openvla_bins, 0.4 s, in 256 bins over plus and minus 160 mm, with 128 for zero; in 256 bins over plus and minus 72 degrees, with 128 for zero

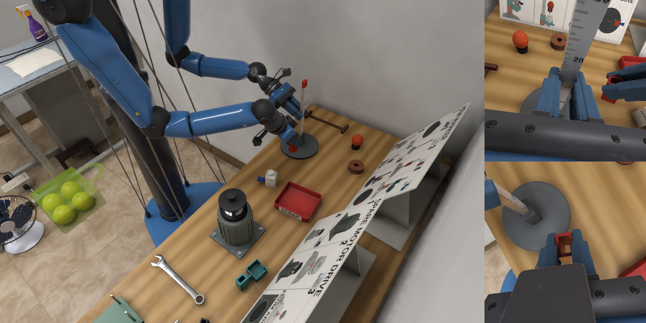R 187 -72 1072, 56 34 75, 47 62 -63, 19. L 212 -171 1102, 71 70 -9, -64 59 -49, 17. Base. Camera 855, -8 -69 -72

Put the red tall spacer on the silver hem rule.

128 128 128 128 128 128 0 128 130 131 128 128 128 0 128 128 128
